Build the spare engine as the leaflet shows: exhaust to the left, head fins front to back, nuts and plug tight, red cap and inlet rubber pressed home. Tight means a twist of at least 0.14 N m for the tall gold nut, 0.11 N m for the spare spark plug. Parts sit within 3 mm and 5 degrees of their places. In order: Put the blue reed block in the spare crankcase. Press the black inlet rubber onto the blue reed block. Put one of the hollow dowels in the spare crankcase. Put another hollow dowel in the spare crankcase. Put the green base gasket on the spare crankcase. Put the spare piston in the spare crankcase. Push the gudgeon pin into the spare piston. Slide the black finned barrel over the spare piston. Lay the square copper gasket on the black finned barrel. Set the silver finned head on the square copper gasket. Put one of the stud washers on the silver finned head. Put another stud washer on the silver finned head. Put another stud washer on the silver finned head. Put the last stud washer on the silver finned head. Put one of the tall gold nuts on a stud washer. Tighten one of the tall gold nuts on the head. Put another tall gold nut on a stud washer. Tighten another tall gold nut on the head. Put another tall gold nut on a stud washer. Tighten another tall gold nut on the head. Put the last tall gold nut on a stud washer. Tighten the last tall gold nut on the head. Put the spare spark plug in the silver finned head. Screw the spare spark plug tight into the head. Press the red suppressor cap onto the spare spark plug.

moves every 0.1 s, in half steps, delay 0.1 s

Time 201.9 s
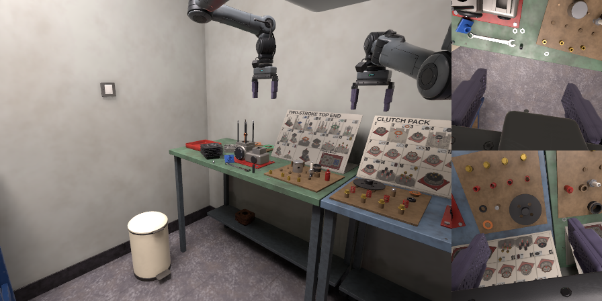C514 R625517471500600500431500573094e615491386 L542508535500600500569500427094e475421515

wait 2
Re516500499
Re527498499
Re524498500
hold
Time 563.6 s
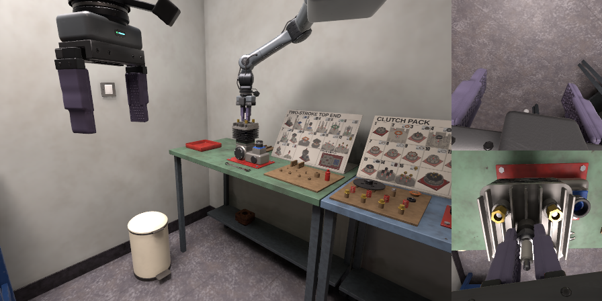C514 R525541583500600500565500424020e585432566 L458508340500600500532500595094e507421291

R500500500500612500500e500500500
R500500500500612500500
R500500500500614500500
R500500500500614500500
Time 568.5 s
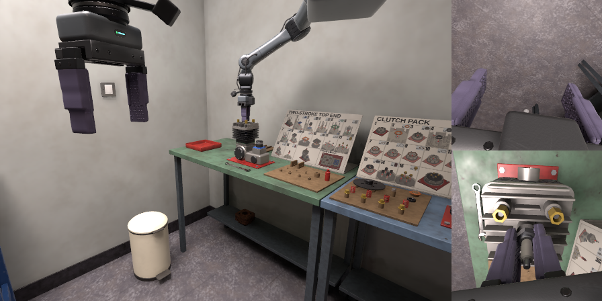C514 R525541582500600500572500569020e584430567 L458508340500600500532500595094e507421291

R502502500500612500500
R502502500500614500500e500500500
R502502500500612500500
R502502500500612500500
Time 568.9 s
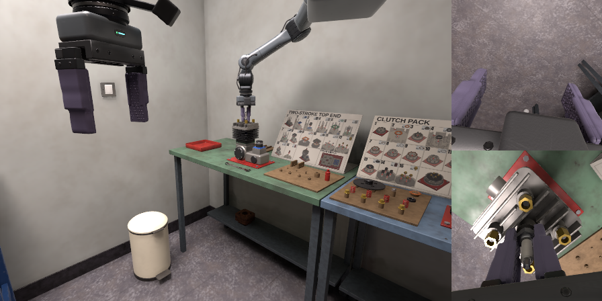C514 R525541582500600500599500490020e584430566 L458508340500600500532500595094e507421291

R502502500500614500500
R502502500500612500500
R502502500500612500500
R502502500500614500500
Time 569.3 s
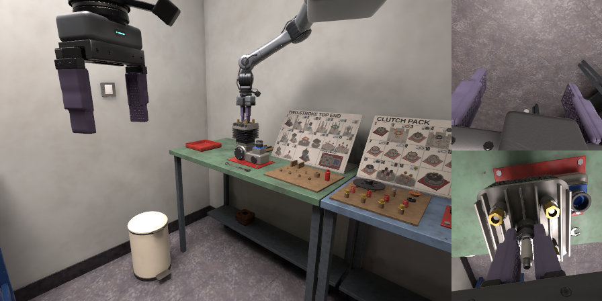C514 R525541582500600500556500417020e585432566 L458508340500600500532500595094e507421291

R502502500500614500500
R502502500500612500500
R502502500500612500500e500502500
R502502500500614500500
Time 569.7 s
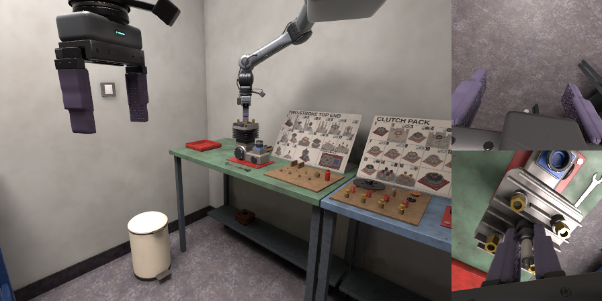C514 R525541582500600500473500404020e586433566 L458508340500600500532500595094e507421291

R502502500500614500500
R502502500500612500500
R502502500500604500514
R502502500500570500509
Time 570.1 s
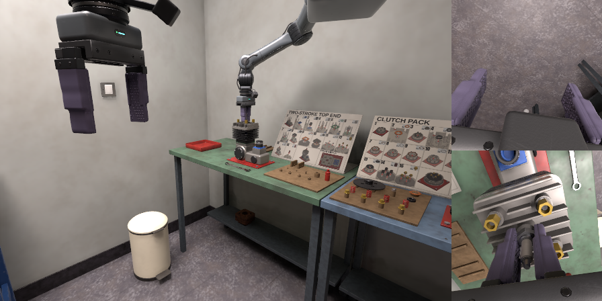C514 R525541583500600500410500457020e587435565 L458508340500600500532500595094e507421291

R502502500500524500500
R502502500500460500500
R498500500500408500500
R496498499500390500500
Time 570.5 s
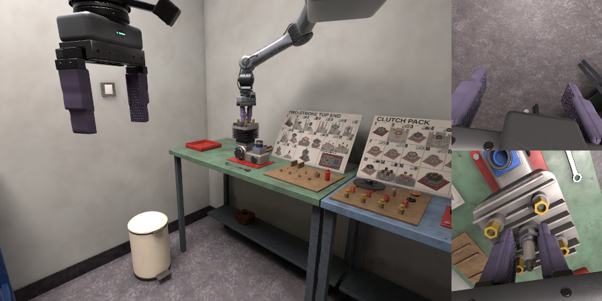C514 R525541583500600500422500437029e586435565 L458508340500600500533500595094e507421291

R500498500500386500500
R500500500500386500500e495486503
R500500500500386500500
R498498500500386500500
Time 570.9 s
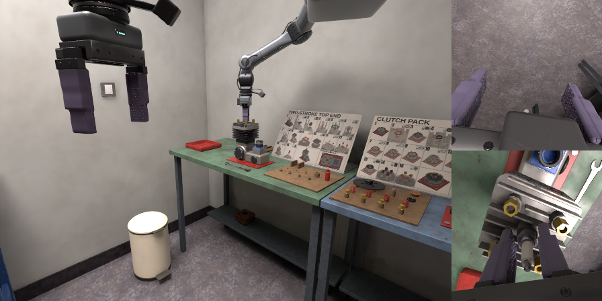C514 R525541582500600500498500400029e585433566 L458508340500600500532500595094e507421291

R500500500500386500500
R500500500500386500500
R500500500500386500500
R500500500500386500500
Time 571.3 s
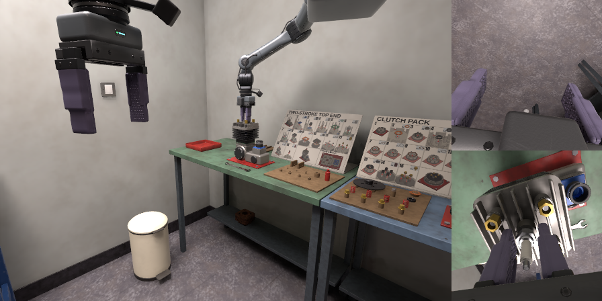C514 R525541582500600500576500435029e585432566 L458508340500600500532500595094e507421291

R500500500500386502500
R500500500500386500500
R500500500500386500500
R498500500500386500500
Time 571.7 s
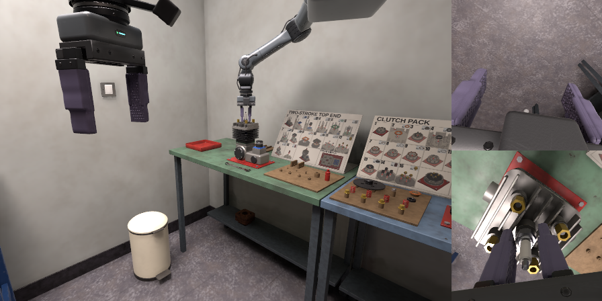C514 R525541582500600500598500518029e584431566 L458508340500600500532500595094e507421291

R502500500500386500500
R500500500500386500500e493490503
R500500500500386500500
R498498500500388502500
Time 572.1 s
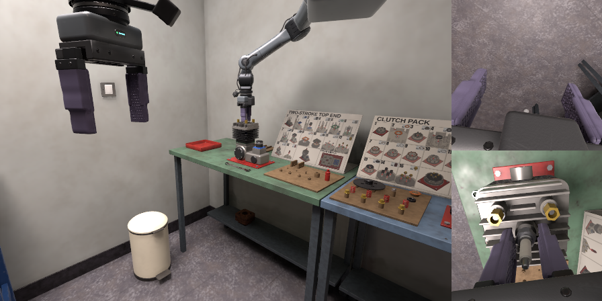C514 R525541583500600500549500587029e583429567 L458508340500600500532500595094e507421291

R502500500500388500500
R500500500500386500500
R498500500500386500500
R500500500500386500500
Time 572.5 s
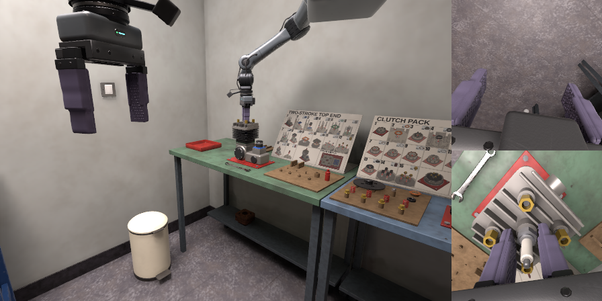C514 R525541582500600500465500594029e583428567 L458508340500600500532500595094e507421291

R502502500500394500480
R500500500500436500500
R500500500500478500500
hold
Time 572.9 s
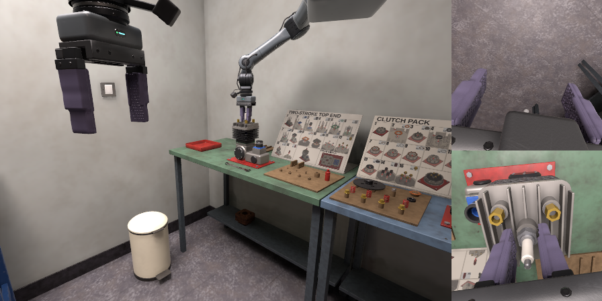C514 R525541582500600500423500564022e583427567 L458508340500600500532500595094e507421291

hold
hold
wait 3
R502500500500548500500
R502500500500598500500
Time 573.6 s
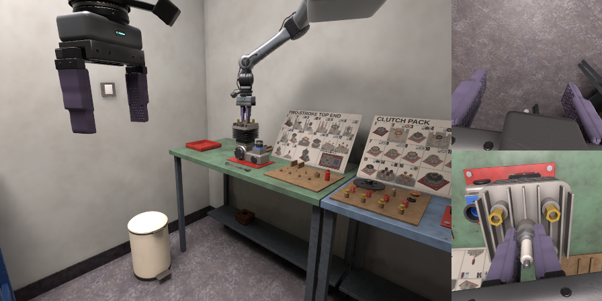C514 R525541583500600500427500568020e583428567 L458508340500600500532500595094e507421291

R502500500500612500500e500500500
R502500500500612500500
R502500500500612500500
R502500500500614500500
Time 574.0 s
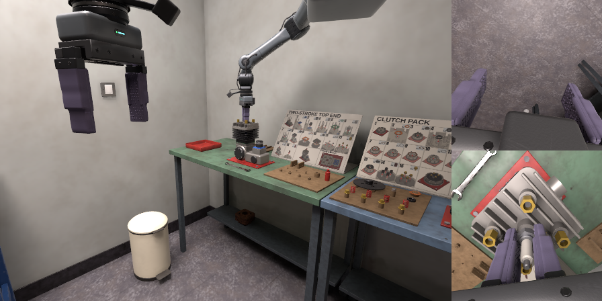C514 R525541582500600500504500600020e583428567 L458508340500600500532500595094e507421291

R502500500500614500500
R502500500500612500500
R502500500500612500500
R502500500500614500500
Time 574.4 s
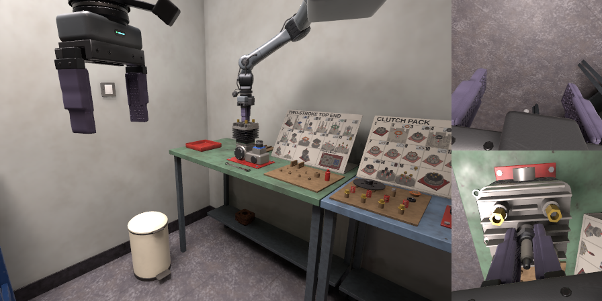C514 R525541582500600500579500561020e584430567 L458508340500600500532500595094e507421291

R502500500500614500500
R502500500500612500500
R502500500500612500500e502500500
R502500500500614500500
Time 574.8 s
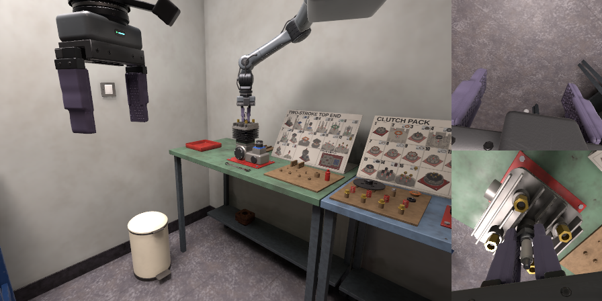C514 R525541582500600500598500479020e584431566 L458508340500600500532500595094e507421291

R502500500500612500500
R502500500500612500500
R502500500500614500500
R502500500500614500500
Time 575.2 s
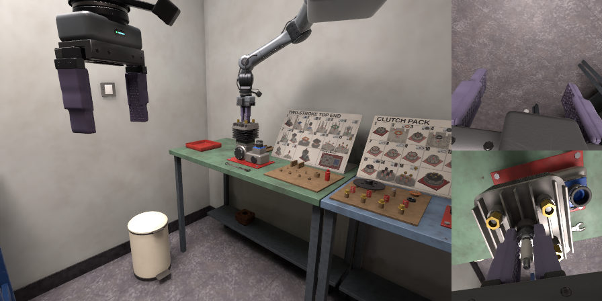C514 R525541582500600500547500412020e585433566 L458508340500600500532500595094e507421291

R502500500500612500500
R502500500500612500500
R502500500500614500500e500500500
R502500500500614500500
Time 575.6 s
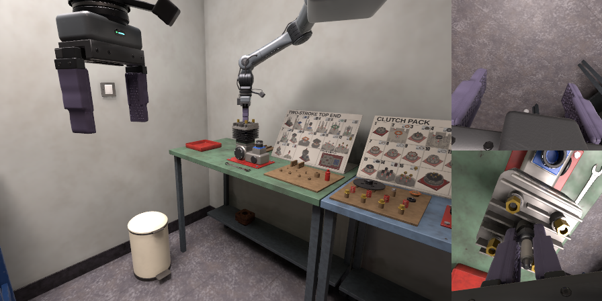C514 R525541583500600500462500407020e586434566 L458508340500600500532500595094e507421291

R502500500500612500500
R502500500500606500514
R502500500500570500509
R502500500500522500500
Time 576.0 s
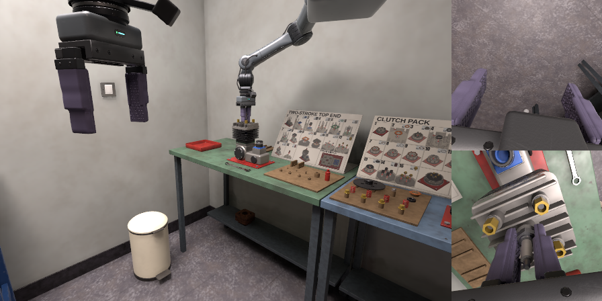C514 R525541583500600500407500463020e586435565 L458508340500600500532500595094e507421291

R502500500500460500500
R502500500500408500500
R498500500500388500500
R498500500500386500500
